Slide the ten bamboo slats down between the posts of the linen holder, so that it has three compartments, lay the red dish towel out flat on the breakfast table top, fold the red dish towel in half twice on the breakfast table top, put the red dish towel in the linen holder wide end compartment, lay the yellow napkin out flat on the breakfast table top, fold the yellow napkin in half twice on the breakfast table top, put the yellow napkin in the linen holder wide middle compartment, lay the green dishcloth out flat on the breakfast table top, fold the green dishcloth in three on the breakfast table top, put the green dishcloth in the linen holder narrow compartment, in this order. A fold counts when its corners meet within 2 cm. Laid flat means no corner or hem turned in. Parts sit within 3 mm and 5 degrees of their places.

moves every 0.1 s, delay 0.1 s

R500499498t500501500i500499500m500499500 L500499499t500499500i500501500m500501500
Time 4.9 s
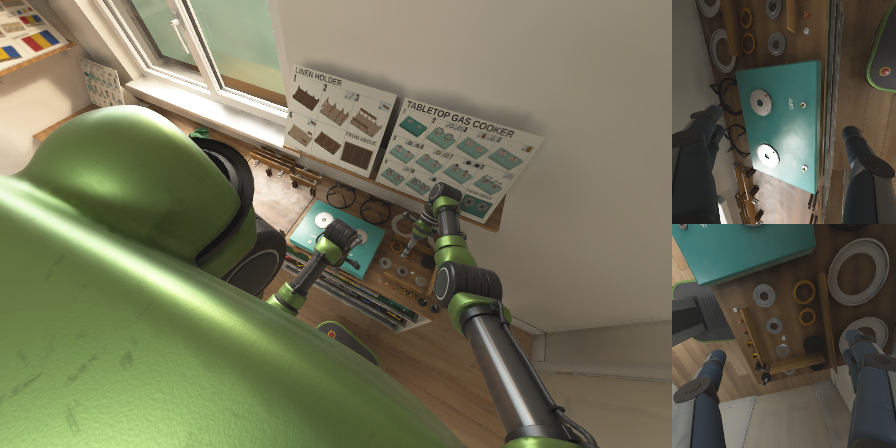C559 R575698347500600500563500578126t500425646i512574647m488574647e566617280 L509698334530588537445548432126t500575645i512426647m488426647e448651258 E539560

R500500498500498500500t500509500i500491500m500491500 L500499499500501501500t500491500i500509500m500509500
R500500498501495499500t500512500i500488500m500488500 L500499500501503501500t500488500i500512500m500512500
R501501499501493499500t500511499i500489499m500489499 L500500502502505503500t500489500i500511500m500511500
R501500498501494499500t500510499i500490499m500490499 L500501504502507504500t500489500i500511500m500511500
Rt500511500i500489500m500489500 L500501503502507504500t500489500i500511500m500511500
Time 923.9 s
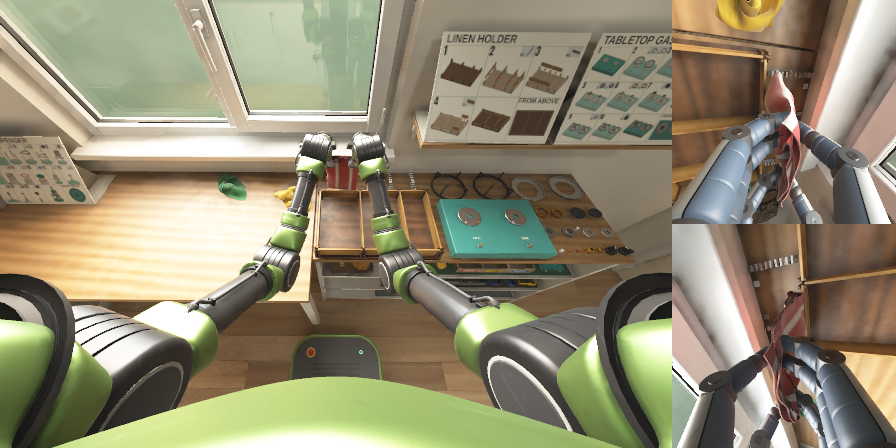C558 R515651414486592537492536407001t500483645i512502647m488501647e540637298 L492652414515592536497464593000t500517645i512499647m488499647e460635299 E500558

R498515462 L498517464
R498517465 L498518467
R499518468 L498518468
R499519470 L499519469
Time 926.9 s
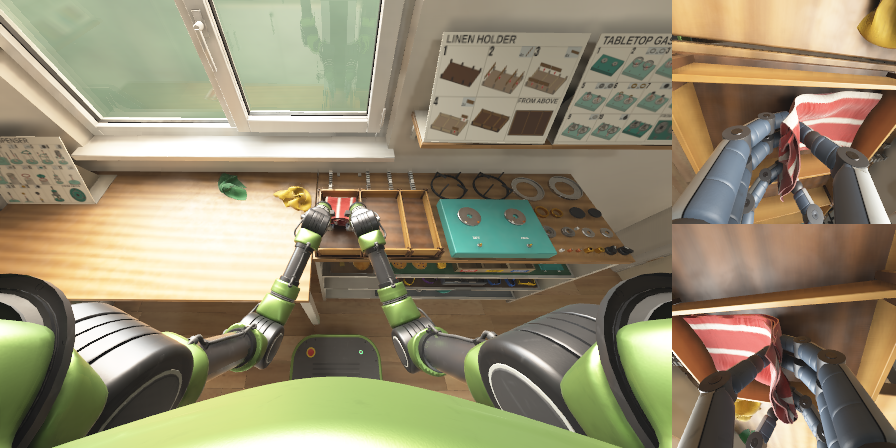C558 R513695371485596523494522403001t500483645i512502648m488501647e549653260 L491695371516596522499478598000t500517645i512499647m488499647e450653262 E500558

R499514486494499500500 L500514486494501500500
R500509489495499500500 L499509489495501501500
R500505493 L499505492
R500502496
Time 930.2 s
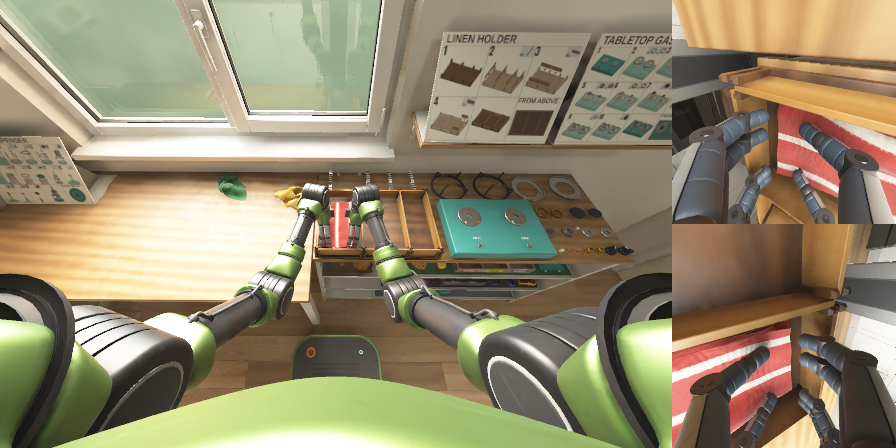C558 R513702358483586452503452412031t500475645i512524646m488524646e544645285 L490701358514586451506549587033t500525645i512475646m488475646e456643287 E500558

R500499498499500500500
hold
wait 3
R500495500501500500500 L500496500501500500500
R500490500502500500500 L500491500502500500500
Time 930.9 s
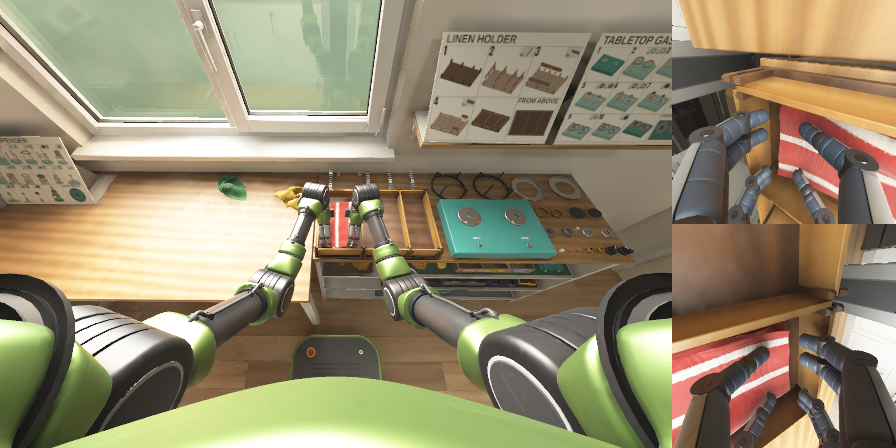C558 R513702358483585450503450413031t500475645i512524646m488524646e544644286 L490701358514585450507550586033t500525645i512475646m488475646e456643288 E500558

R500482502503501500500 L501482501503499500500
R500476502505501499500 L501475502505499500500
R500471502508502499500 L501470503508498500500
R499468501512502499500 L499468503512498501500
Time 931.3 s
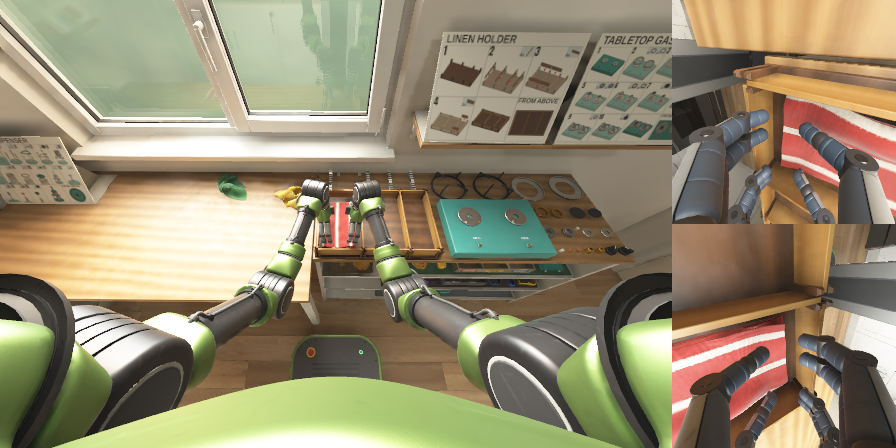C558 R513696359483587454502454411031t500475645i512524646m488524646e544645285 L490696359514587453506547588033t500525645i512475646m488475646e456643287 E500558

R498467501515503498500 L497466503515497501500
R495466502517503498500 L495465504517497501500
R494466502517504498500 L492465506518497501500
R493466502517504498500 L490466508517497501500
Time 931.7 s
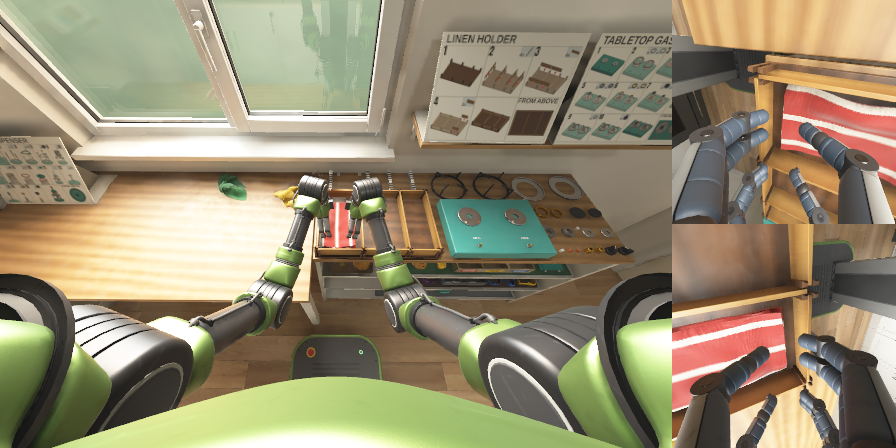C558 R513686360484594469499468405031t500475645i512524646m488524646e544647280 L490686361515594468503532595033t500525645i512475646m488475646e455646282 E500558

R493470502515503498500 L490471508515497501500
R494476501512502498500 L491476507511497501500
R496486500 L494485504507498501500
hold
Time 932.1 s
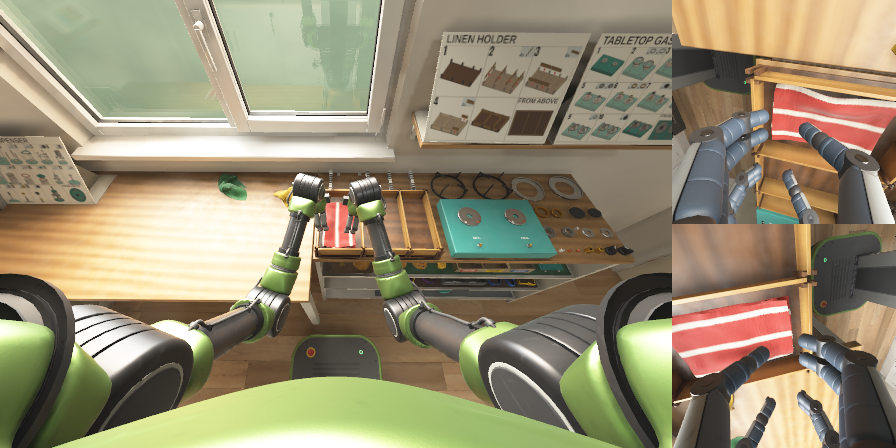C558 R511677361485598485495484401031t500475645i512524646m488524646e544649275 L487677364514598484499517599033t500525645i512475646m488475646e454648278 E500558

R499497500
hold
hold
hold
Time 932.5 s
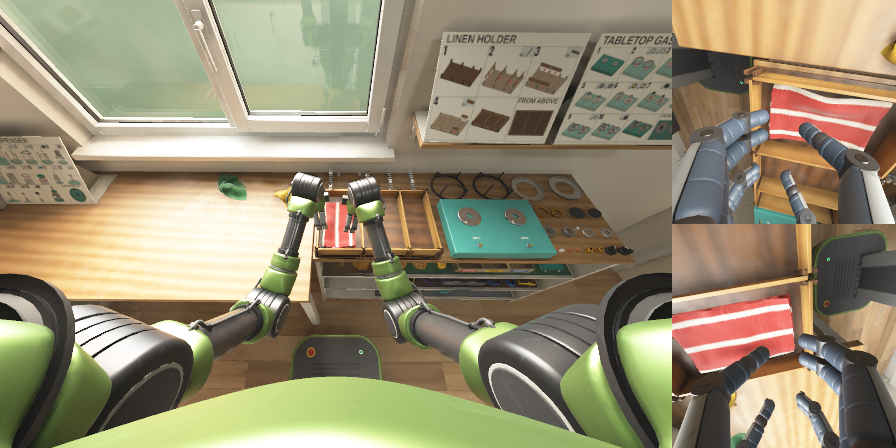C558 R510676362485598486495485401031t500475645i512524646m488524646e544649275 L486676364514598486499515599033t500525645i512475646m488475646e454648277 E500558

R502502494497500500500t500491500i500509500m500509500
R504506488493499499500t500483500i500517500m500517500
R507513480488498498500t500477500i500522500m500523500
R509519475483497497500m500517500
R509522474480497497500
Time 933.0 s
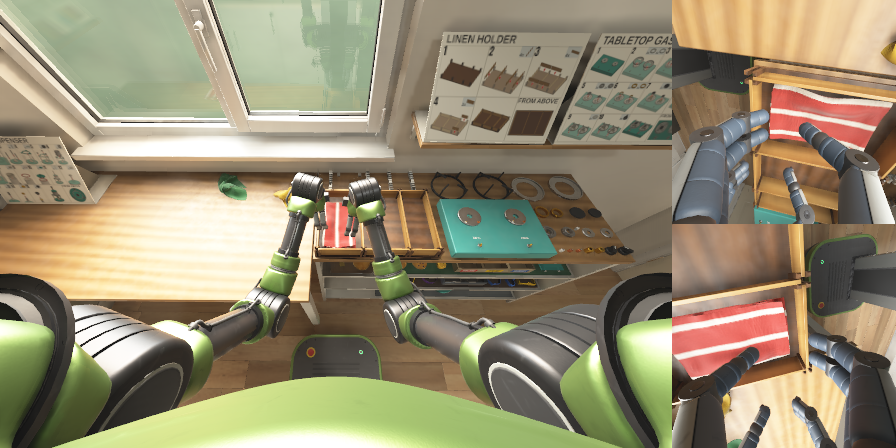C558 R511678359486597481495480402062t500460646i512538647m488539647e544649275 L486676364514598486499515599033t500525645i512475646m488475646e454648278 E500558

R509524476478497497500t500497500i500504500
R508526480480497498500
R508529484483497499500
R507529488486498500500
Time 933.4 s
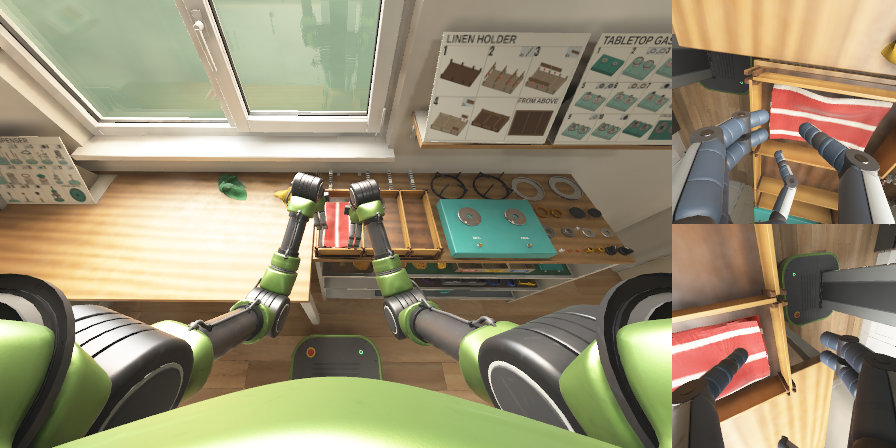C558 R514686351490591459498459409080t500451646i512547647m488548646e544648277 L486676365514598486499515599033t500525645i512475646m488475646e454648278 E500558

R506528490489499500500
R504525491
R503523491496500500500
R501518493
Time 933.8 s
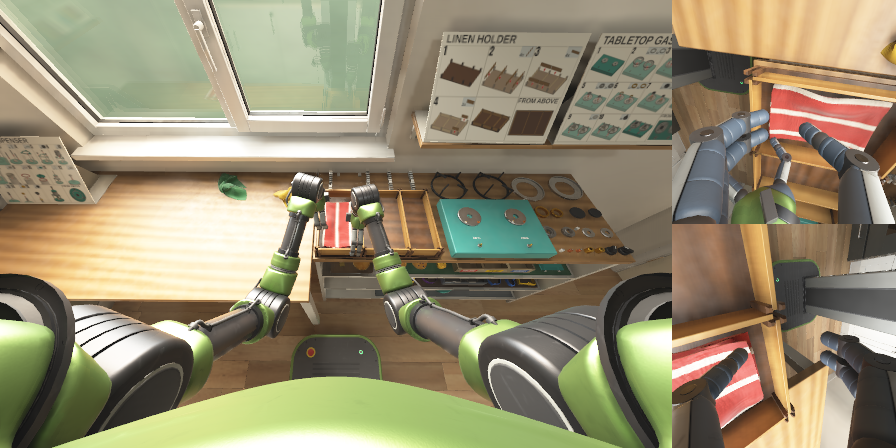C558 R516694347491584447499447415080t500451646i512548647m488548646e544648279 L486676364514598486499515599033t500525645i512475646m488475646e454648277 E500558

R501512494
R500507497
R500503498
hold
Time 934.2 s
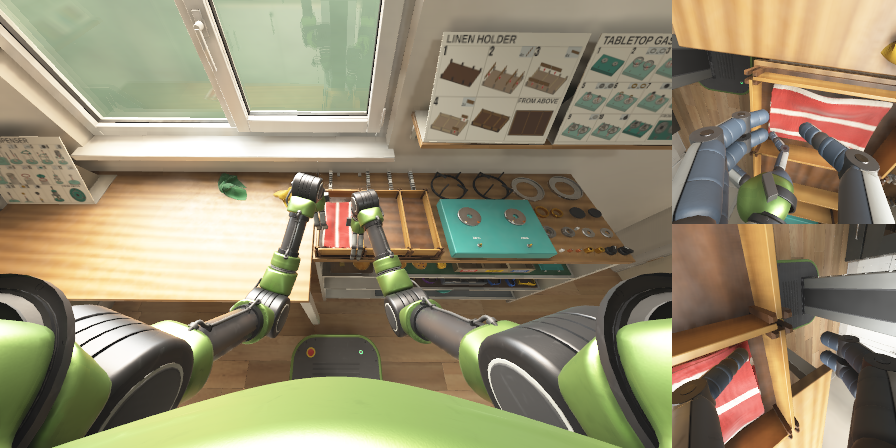C558 R517699346491584446499446416079t500451646i512548647m488548646e545648278 L486676364514598486499515599033t500525645i512475646m488475646e454648277 E500558

hold
hold
Rt500498500
hold
hold
Rt500497500
hold
hold
Rt500497500
Rt500496500
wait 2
R501496498500500500500
R501489498t500496500
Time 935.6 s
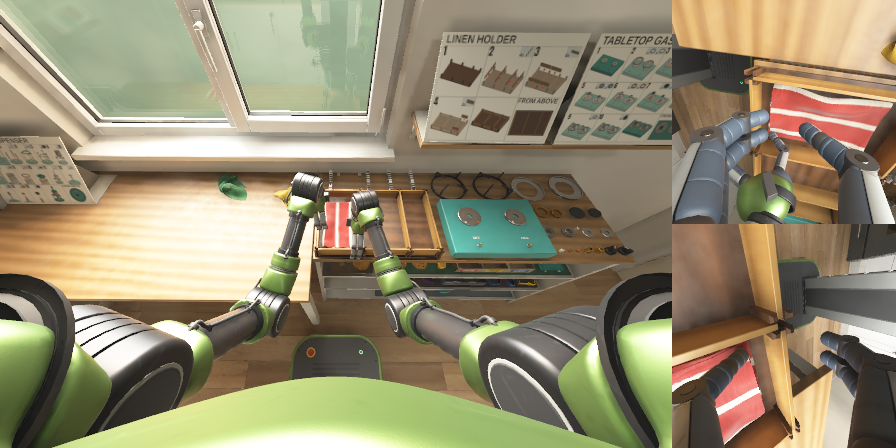C558 R517699346491584447499446416079t500452645i512548647m488548646e545648278 L486676365514598486499515599033t500525645i512475646m488475646e454648278 E500558

R499479501501500500500
R498470504503500500500t500499500
R496466506508501501500t500502500
R495466508513502501500
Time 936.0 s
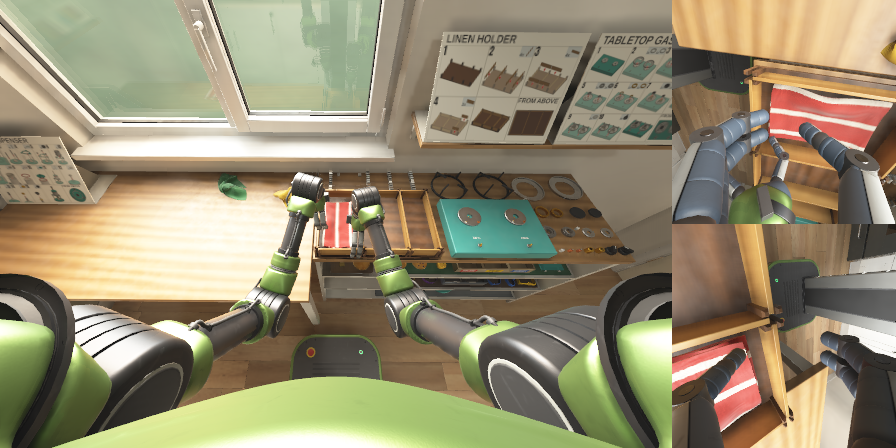C558 R516693346491585448499448415082t500448645i512548647m488548646e545648277 L486676364514598486499515599033t500525645i512475646m488475646e454648277 E500558

R493468512517503502500t500502500
R491470518520503502500
R489472524521503502500
R488474529522503502500
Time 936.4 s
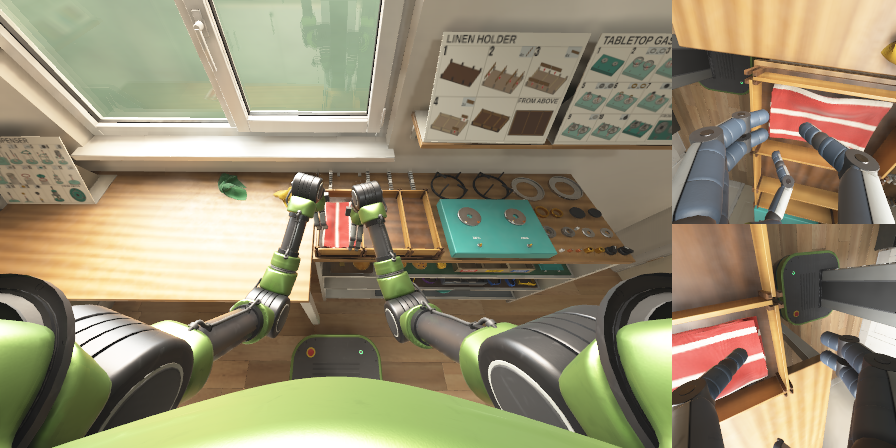C558 R514683351488593465497464407080t500450645i512548647m488548646e545649275 L486676364514598486499515599033t500525645i512475646m488475646e454648278 E500558

R489479528519503502500
R490484523515502502500
R494490515509501501500
hold
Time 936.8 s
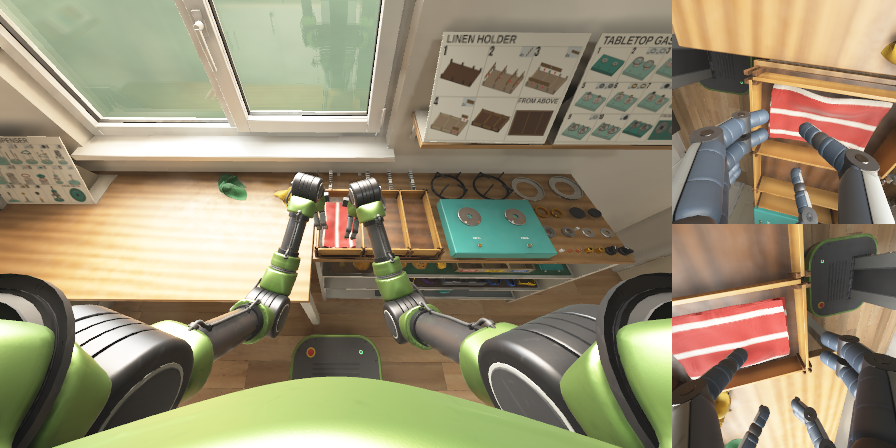C558 R511677360485598484495483402080t500450645i512548647m488548646e544649274 L486676364514598486499515599033t500525645i512475646m488475646e454648277 E500558

hold
hold
hold
B500501500
B500506500
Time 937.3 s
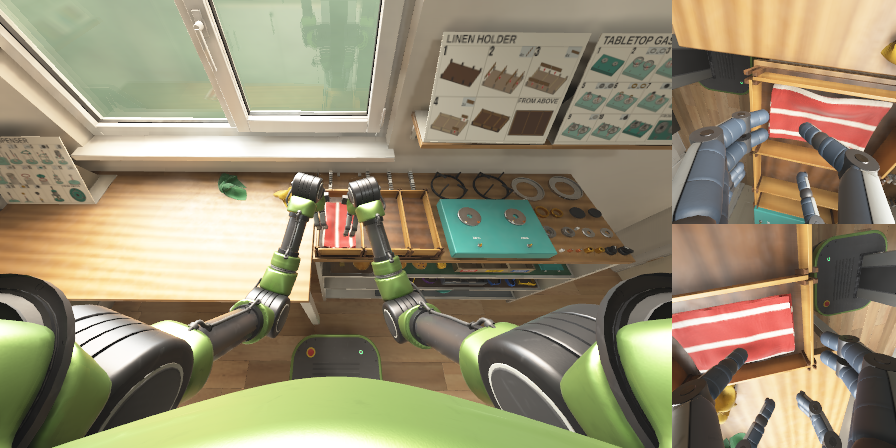C558 R510676362485598486495486401080t500450645i512548647m488548646e544649275 L486676364514598486499515599033t500525645i512475646m488475646e454648277 E500558

B500516500
B500529499
B501540499
R494499499 B501550499
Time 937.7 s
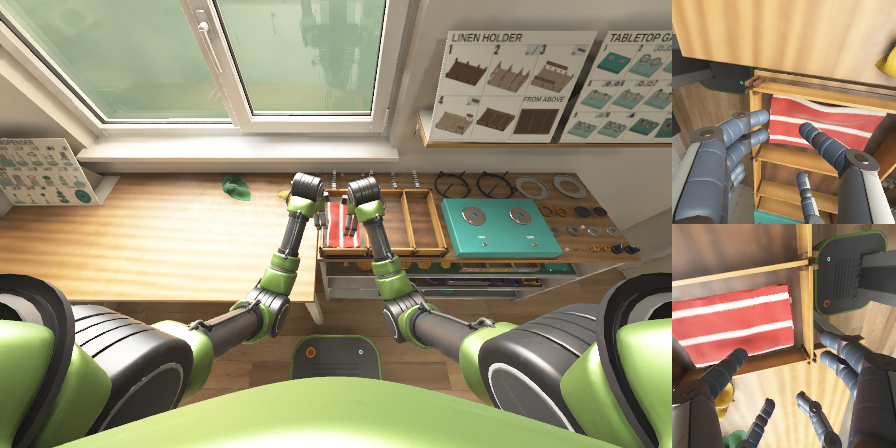C558 R509676362484598486495485401080t500450645i512548647m488548646e543649275 L485676364513598486499515599033t500525645i512475646m488475646e453648277 E500558

B501558499
B501564499
B501566499
B501567498
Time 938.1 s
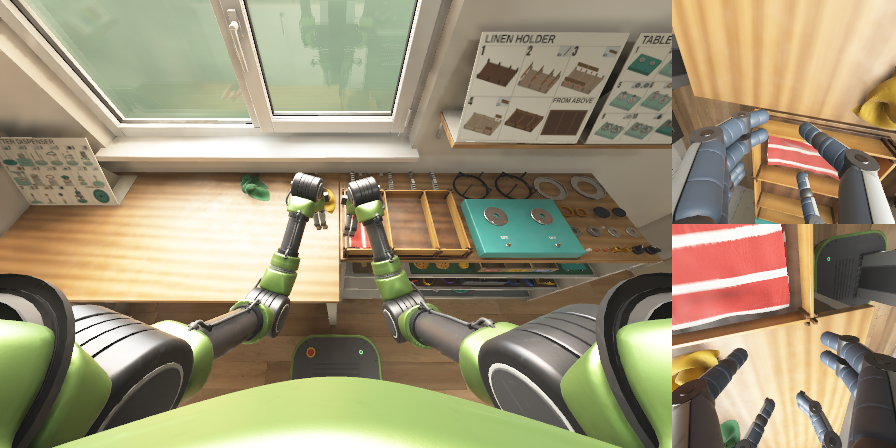C558 R510676362485598486495485401080t500450645i512548647m488548646e547649275 L486676364514598486499515599033t500525645i512475646m488475646e457648277 E500558

B501566498
B501563499
B501558499
B501550499
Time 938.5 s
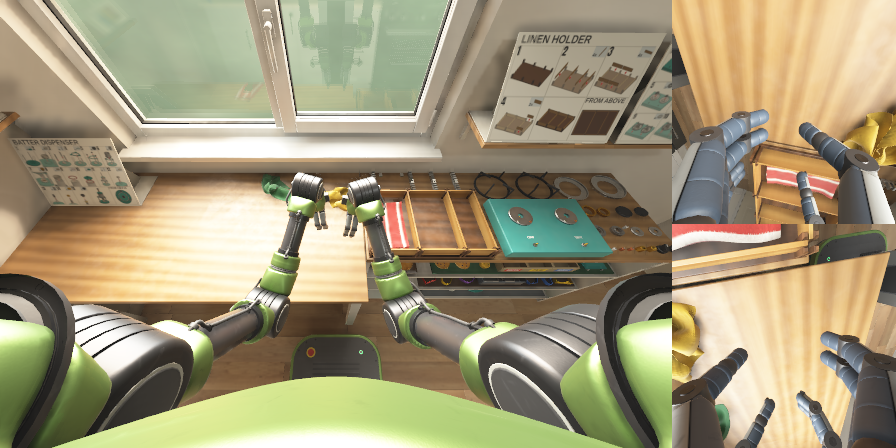C558 R510676362485598486495485401080t500450645i512548647m488548646e547649275 L486676364514598486499515599033t500525645i512475646m488475646e458648277 E500558

B500540499
B500529500
B500517500
hold
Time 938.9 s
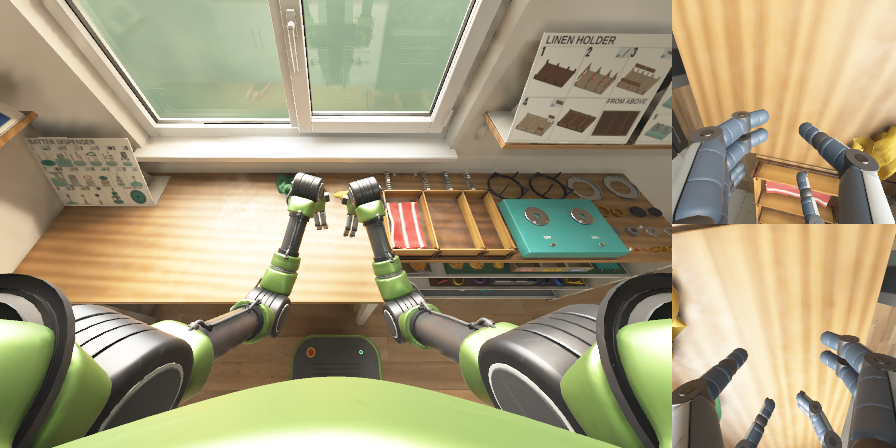C558 R511676362485598486495486401080t500450645i512548647m488548646e546649275 L487676364514598486499515599033t500525645i512475646m488475646e457648277 E500558

hold
hold
hold
hold
